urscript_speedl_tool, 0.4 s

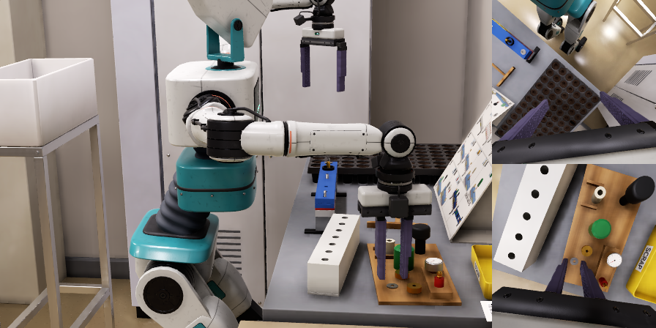R 264 575 1361, 0 100 0, 100 0 4, 32. L 218 354 2244, 0 100 0, -65 0 76, 128. Base. Camera 615, -1 25 97, 100 3 0

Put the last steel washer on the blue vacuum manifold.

speedl(in_tool([0.002, 0.000, 0.045, 0.00, 0.00, 0.00]), a=5) # right
rq_move(192) # right
speedl(in_tool([0.000, 0.000, 0.000, 0.00, 0.00, 0.00]), a=5) # left
rq_move(0) # left
set_base([0.000, 0.000, 0.000])
